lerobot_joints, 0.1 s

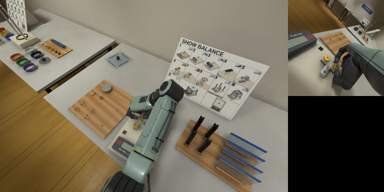R joints -27 31 72 38 -105 -87, 517 354 50, 0 0 -100, -56 83 0, 7, tips 15 37 129, 30 73 130, 8 53 86, -13 49 77. Torso joints 597. Base. Camera 347 68 661, 34 50 -79, 80 -60 -3
{"j1.pos": -26.8, "j2.pos": 31.3, "j3.pos": 72.4, "j4.pos": 38.3, "j5.pos": -105.3, "j6.pos": -87.2, "grip.pos": 6, "thumb_x.pos": 15.3, "thumb_y.pos": 37.0, "thumb_z.pos": 129.0, "index_x.pos": 30.4, "index_y.pos": 73.1, "index_z.pos": 130.4, "middle_x.pos": 8.3, "middle_y.pos": 52.9, "middle_z.pos": 86.3, "ring_x.pos": -13.3, "ring_y.pos": 49.1, "ring_z.pos": 77.2, "t1.pos": 596.7, "forward.pos": 0.0, "left.pos": 0.0, "turn_left.pos": 0.0}

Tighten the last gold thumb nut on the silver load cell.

{"j1.pos": -26.8, "j2.pos": 31.2, "j3.pos": 72.6, "j4.pos": 38.2, "j5.pos": -105.3, "j6.pos": -87.1, "grip.pos": 10, "thumb_x.pos": 14.3, "thumb_y.pos": 34.0, "thumb_z.pos": 129.0, "index_x.pos": 31.9, "index_y.pos": 76.9, "index_z.pos": 130.7, "middle_x.pos": 8.3, "middle_y.pos": 52.9, "middle_z.pos": 85.6, "ring_x.pos": -13.3, "ring_y.pos": 49.1, "ring_z.pos": 76.4, "t1.pos": 596.8, "forward.pos": 0.0, "left.pos": 0.0, "turn_left.pos": 0.0}
